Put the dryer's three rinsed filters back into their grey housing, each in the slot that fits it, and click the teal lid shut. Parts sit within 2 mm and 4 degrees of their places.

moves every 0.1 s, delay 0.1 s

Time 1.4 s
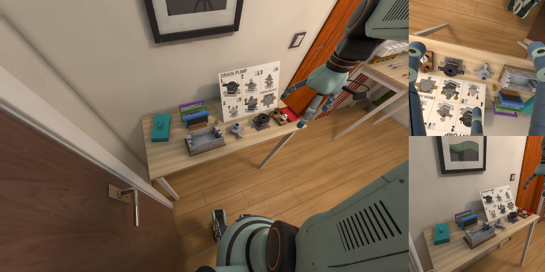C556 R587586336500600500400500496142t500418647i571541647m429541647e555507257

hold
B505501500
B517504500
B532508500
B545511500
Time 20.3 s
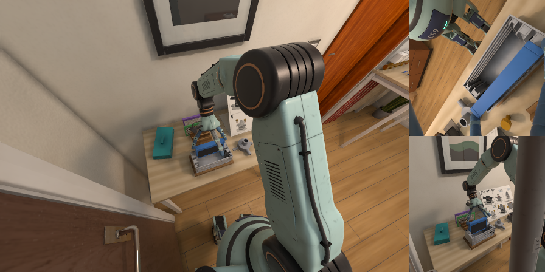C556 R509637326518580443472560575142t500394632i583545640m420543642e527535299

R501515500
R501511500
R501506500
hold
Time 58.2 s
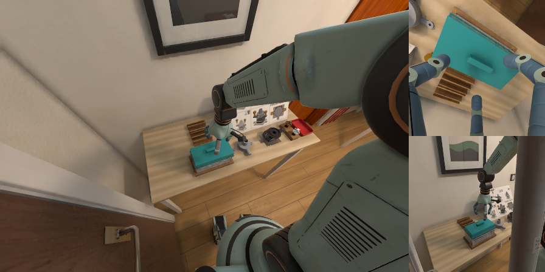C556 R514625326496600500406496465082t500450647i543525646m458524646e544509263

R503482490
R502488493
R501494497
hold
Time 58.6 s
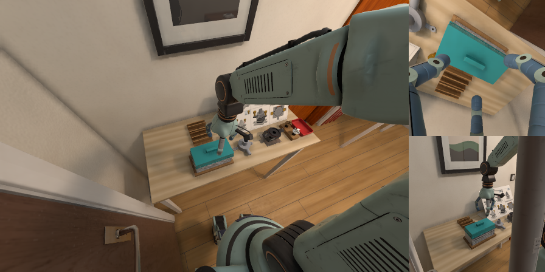C556 R515616321496600499406496465083t500451647i543525646m457524646e547507255

hold
hold
hold
hold
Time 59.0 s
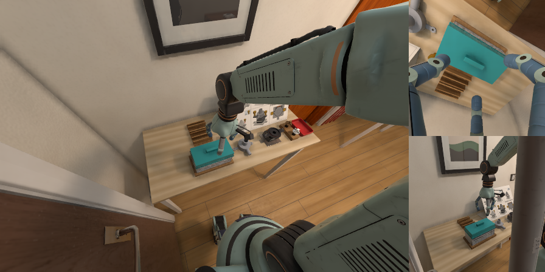C556 R516616321496600499406496465083t500451647i543525646m457524646e547507254

hold
hold
hold
hold
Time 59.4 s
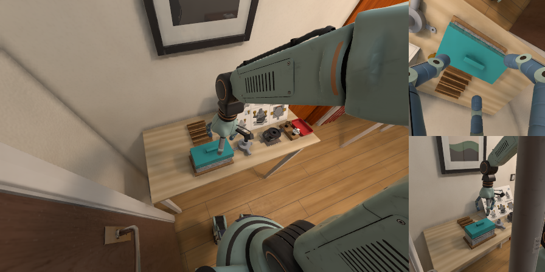C556 R516616321496600499406496465083t500451647i543525646m457524646e547507254

hold
hold
hold
hold
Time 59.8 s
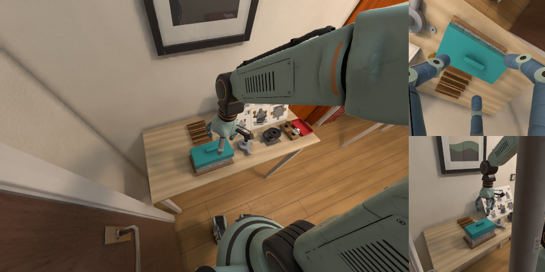C556 R515616321496600499406496465083t500451647i543525646m457524646e547507254

done
